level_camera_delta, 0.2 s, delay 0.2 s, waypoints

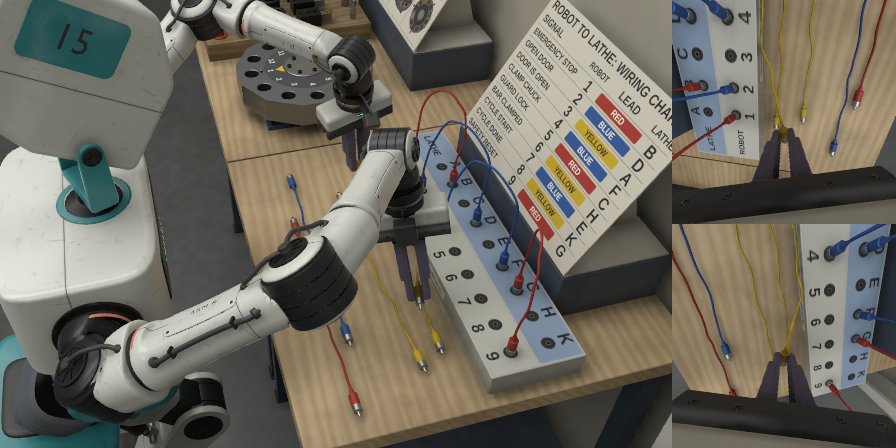R 130 886 769, 20 97 -16, 98 -21 -2, 13. L 40 886 1096, 6 98 20, -88 14 -46, 14. Base. Camera 973, 0 69 72, 100 0 0

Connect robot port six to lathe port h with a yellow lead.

R505490475527518489487 L510490450478487481486 B500500500
